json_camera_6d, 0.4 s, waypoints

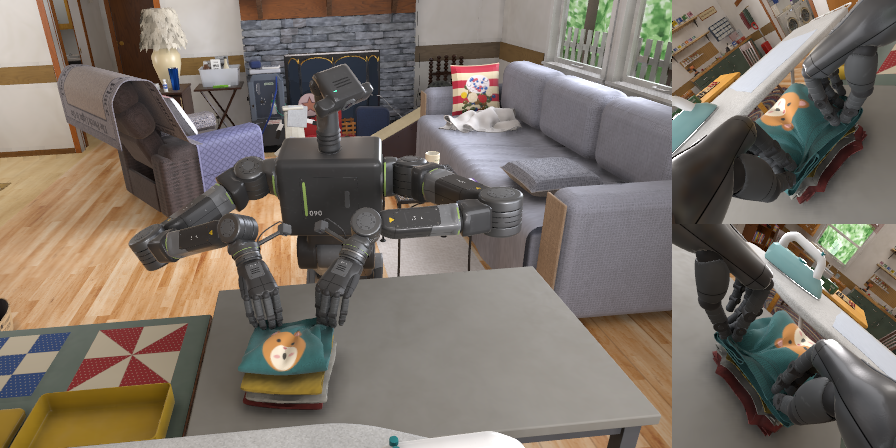R -133 212 1130, 20 94 27, 34 19 -92, 0, tips 14 42 124, 21 53 126, 4 55 125, -13 52 122, -29 53 110. L -26 205 1120, -17 94 29, 44 -19 88, 0, tips 13 -39 125, 21 -52 126, 4 -49 124, -13 -52 122, -28 -53 110. Base. Camera 1547, -4 -90 -42
{"right": {"position": [-0.133, 0.212, 1.130], "rotation": [0.918, -0.277, 0.285, 0.344, 0.194, -0.919], "gripper": 0.000, "thumb": [0.014, 0.042, 0.124], "index": [0.021, 0.053, 0.126], "middle": [0.004, 0.055, 0.125], "ring": [-0.013, 0.052, 0.122], "little": [-0.029, 0.053, 0.110]}, "left": {"position": [-0.026, 0.205, 1.120], "rotation": [-0.879, -0.281, 0.385, 0.443, -0.186, 0.877], "gripper": 0.000, "thumb": [0.013, -0.039, 0.125], "index": [0.021, -0.052, 0.126], "middle": [0.004, -0.049, 0.124], "ring": [-0.013, -0.052, 0.122], "little": [-0.028, -0.053, 0.110]}, "base": [0.000, 0.000, 0.000]}

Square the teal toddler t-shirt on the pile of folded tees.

{"right": {"position": [-0.135, 0.210, 1.135], "rotation": [0.914, -0.317, 0.252, 0.346, 0.286, -0.893], "gripper": 0.024, "thumb": [0.015, 0.027, 0.124], "index": [0.021, 0.066, 0.125], "middle": [0.004, 0.066, 0.125], "ring": [-0.012, 0.067, 0.122], "little": [-0.028, 0.068, 0.109]}, "left": {"position": [-0.023, 0.202, 1.124], "rotation": [-0.883, -0.310, 0.353, 0.440, -0.285, 0.852], "gripper": 0.022, "thumb": [0.015, -0.028, 0.124], "index": [0.021, -0.066, 0.125], "middle": [0.004, -0.065, 0.125], "ring": [-0.013, -0.067, 0.122], "little": [-0.028, -0.068, 0.110]}, "base": [0.000, 0.000, 0.000]}
